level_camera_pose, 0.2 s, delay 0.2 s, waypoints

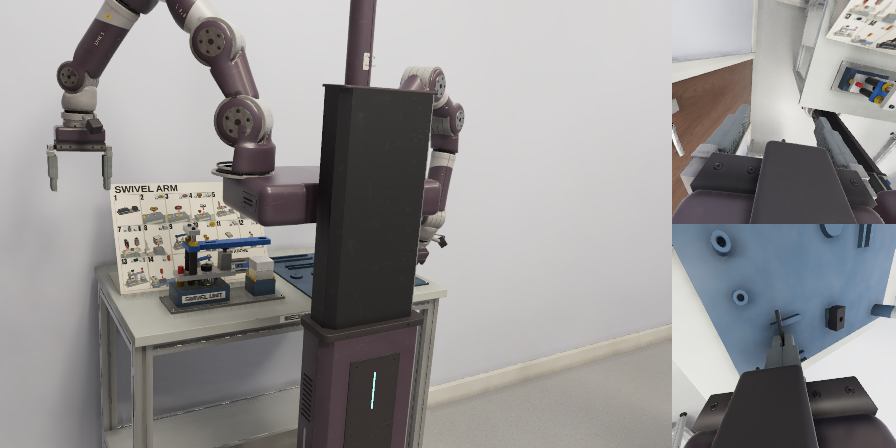R 228 525 1680, -28 86 42, -45 -50 74, 4. L -532 238 1229, 0 100 -1, 86 1 51, 94. Base. Camera 551, 2 23 97, 100 -7 0
R557631670472586542455450574004 L367560557500600499586501551094 B500500500

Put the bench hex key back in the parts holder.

R557633670472586542455450574000 L367560557500600500586500552094
